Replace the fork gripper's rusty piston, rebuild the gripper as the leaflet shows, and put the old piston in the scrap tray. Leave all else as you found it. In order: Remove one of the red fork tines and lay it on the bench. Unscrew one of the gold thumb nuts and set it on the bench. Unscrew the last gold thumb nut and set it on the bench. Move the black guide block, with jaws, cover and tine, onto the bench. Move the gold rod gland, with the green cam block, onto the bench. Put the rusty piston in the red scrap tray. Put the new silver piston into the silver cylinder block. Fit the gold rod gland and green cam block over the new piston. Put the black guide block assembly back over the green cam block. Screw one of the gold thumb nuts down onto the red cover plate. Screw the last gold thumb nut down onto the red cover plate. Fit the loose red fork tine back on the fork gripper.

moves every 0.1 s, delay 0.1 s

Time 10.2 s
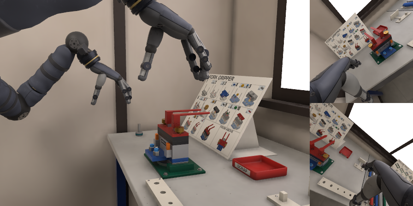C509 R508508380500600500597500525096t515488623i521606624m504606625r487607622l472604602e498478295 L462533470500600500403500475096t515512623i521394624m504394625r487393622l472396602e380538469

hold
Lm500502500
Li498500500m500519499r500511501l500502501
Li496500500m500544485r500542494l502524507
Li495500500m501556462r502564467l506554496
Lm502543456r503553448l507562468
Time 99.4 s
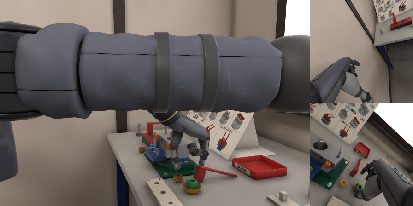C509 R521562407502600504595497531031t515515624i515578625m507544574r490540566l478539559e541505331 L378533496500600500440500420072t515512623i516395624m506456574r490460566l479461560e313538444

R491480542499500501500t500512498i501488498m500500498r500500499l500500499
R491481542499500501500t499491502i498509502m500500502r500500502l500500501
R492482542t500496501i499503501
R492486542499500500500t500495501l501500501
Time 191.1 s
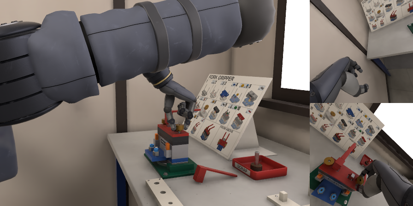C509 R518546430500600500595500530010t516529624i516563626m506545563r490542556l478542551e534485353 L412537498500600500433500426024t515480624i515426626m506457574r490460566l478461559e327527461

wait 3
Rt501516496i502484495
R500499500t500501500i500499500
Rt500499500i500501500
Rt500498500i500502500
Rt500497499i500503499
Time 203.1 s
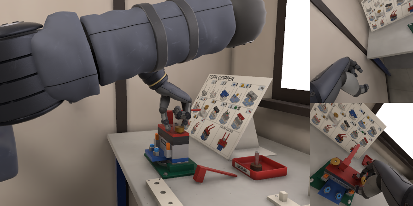C509 R514547433500600500595500531016t517525624i515569625m507543574r490541566l478539559e532484357 L412537499500600500433500426024t515480624i515426626m506457574r490460566l478461559e327527461

R502500476t497499500
R503500478i499492499
R516500491i500490499
R528500506i500496500e503500490
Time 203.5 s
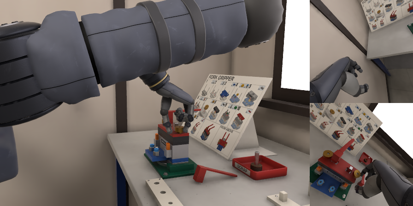C509 R515547425500600500595499530017t515525624i515571626m507543574r490541566l478539559e535485350 L412537498500600500433500426024t515480624i515426626m506457574r490460566l478461559e327527461

R518501514i500499500
R500500516i500501500
R490499518i500501500
R488499520t505501500
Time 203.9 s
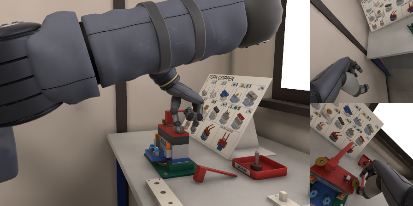C509 R522547429500600499595500530017t508524624i515568625m507543574r490541566l478539559e535485351 L412537498500600500433500426024t515480624i515426626m506457574r490460566l478461559e327527461

R482499513t510503500
R479500501t510507500
R487501487t504503500
R499500479t500501500
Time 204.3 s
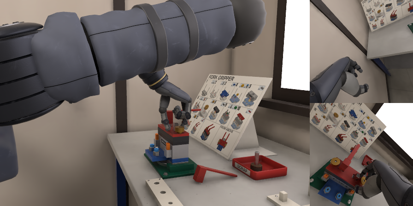C509 R514547433500600500595500531016t517525624i515569626m507543574r490541566l478539559e532485357 L412537499500600500433500426024t515480624i515426626m506457574r490460566l478461559e327527461

R503500475t498500500e506498482
R503500477i499492499e505497483
R515499491i500490498e505500485
R528500506i500496499e504503490
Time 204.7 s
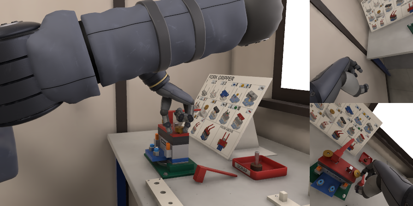C509 R516547424500600500595499531016t516525624i515569626m507543574r490541566l478539559e535484350 L412537498500600500433500426024t515480624i515426626m506457574r490460566l478461559e327527461

R518501514i500499500
R500501516i500502501
R491499519
R489499520
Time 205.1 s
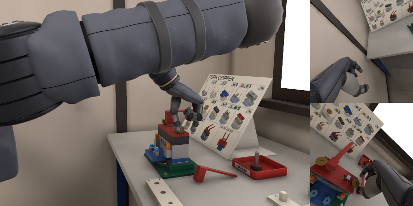C509 R522547429500600500595500530016t511525624i515568625m507543574r490541566l478539559e535485351 L412537498500600500433500426024t515480624i515426626m506457574r490460566l478461559e327526461

R482499513t510503501
R479500501t510506500
R488500487t503503500
R499499479t499501500
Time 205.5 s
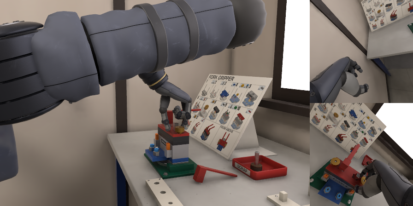C509 R514547433500600500595500531016t517525625i515570626m507543574r490541566l478539559e532485357 L412537499500600500433500426024t515480624i515426626m506457574r490460566l478461559e327526461

R503500476e506496481
R501500478i499491498
R505500492t499499500i500490498
R512500506i500496499
